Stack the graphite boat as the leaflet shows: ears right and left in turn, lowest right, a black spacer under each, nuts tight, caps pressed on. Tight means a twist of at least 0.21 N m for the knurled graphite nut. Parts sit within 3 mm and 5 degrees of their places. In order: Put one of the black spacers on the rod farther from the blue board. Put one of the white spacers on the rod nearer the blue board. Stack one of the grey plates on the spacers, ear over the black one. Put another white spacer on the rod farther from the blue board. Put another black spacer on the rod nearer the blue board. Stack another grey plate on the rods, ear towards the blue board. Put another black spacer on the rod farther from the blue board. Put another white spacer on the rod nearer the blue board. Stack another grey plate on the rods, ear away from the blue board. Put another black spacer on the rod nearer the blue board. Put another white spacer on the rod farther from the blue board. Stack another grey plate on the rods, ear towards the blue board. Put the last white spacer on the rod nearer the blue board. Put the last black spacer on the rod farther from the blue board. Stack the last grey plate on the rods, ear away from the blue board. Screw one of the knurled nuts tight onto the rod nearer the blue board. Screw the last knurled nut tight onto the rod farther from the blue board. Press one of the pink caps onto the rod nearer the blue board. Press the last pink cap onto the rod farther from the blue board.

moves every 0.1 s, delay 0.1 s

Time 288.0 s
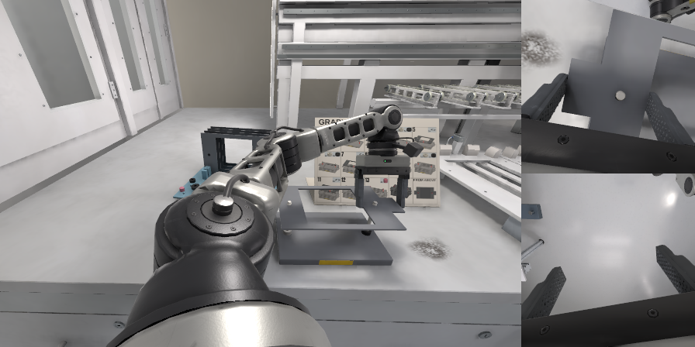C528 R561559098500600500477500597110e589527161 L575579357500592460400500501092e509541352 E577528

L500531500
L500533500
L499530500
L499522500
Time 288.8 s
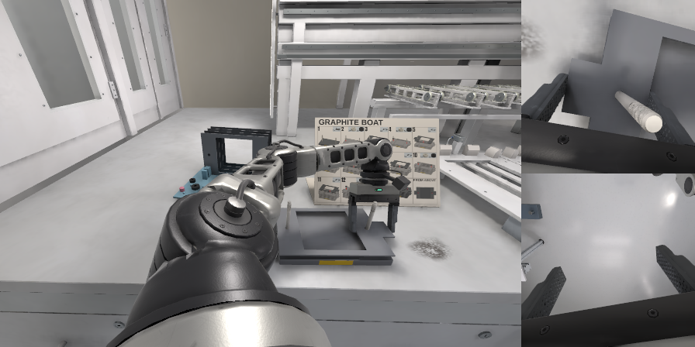C528 R561559098500600500477500597110e589527161 L575599357500592460400500500092e508547351 E577528

hold
hold
hold
hold
L500488500
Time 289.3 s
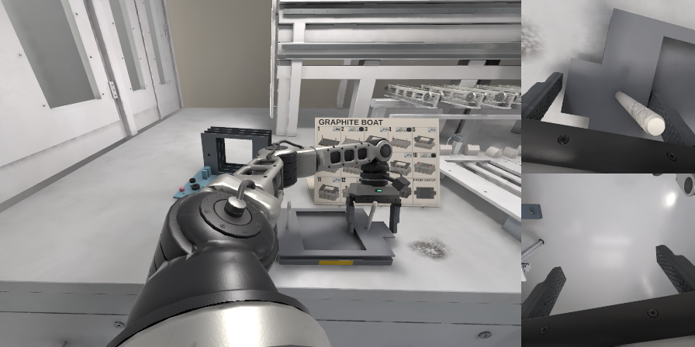C528 R561559098500600500477500597110e589527161 L575599357500592460400500501104e508547351 E577528

L500475500
L500461500e499486502
L499452500e500482502
L494449502500497501500
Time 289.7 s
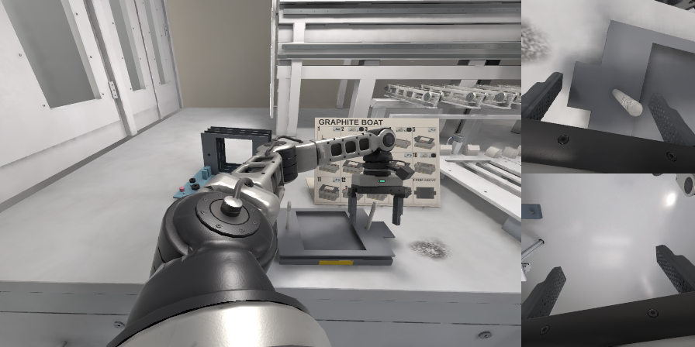C528 R561559098500600500477500597110e589527161 L575589357500592460400500501104e508544352 E577528

L487455504501493501460
L472475510503486501460
L458494516504479502460
L450504518504475502470
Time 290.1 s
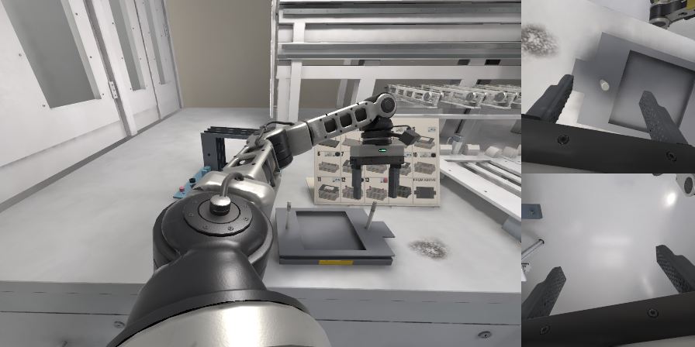C528 R561559098500600500477500597110e588527161 L568572359503593463401499489066e501538354 E577528

L450506518504474502500
L450505518504474503500
L449505519504474503500
L449506519505473502500e446482483
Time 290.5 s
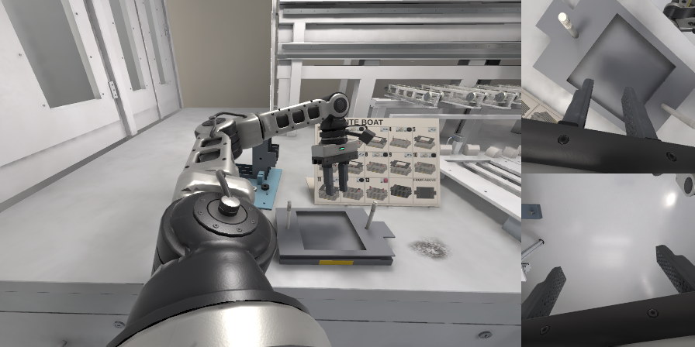C528 R561559098500600500477500597110e589527161 L544574368513596474415498448036e469530352 E577528

L449506519504473501500e451485480
L450507520503471500500e455487477
L451508522502469499500
L454509524501465497500
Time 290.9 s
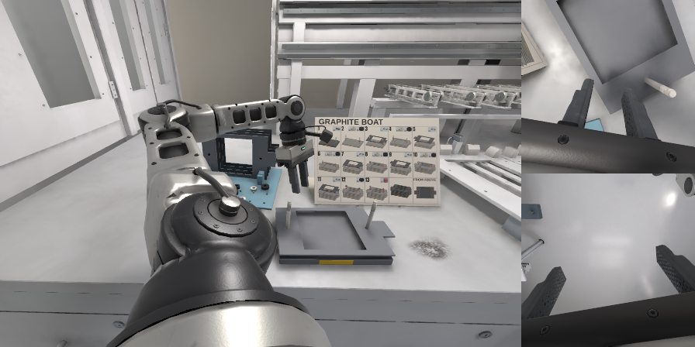C528 R561559098500600500477500597110e588527161 L525576375520597485439500421036e453525344 E577528

L456510525500463494500
L457510526500462493500
L457510527500461492500e474502476
L457511527500461492500
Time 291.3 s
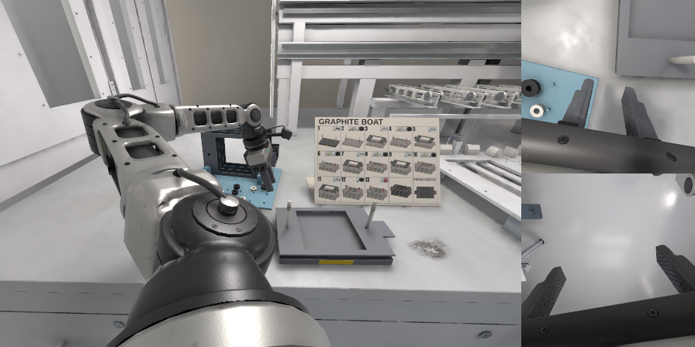C528 R561559098500600500477500597110e589527161 L505580385532595500490503401036e439521333 E577528

L458512526500462492500
L465516522500469494500
L474521516500477496500
L486523509500487498500
